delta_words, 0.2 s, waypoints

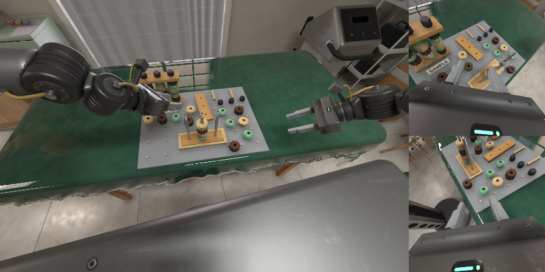R 306 422 322, -75 65 16, 20 0 98, 54. L -109 365 372, 51 64 57, 75 0 -66, 54. Camera 596, 0 84 54, 100 0 0

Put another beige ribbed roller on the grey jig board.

R right 0 tipaway 0 L right 30 up 4 near 5 ccw 8
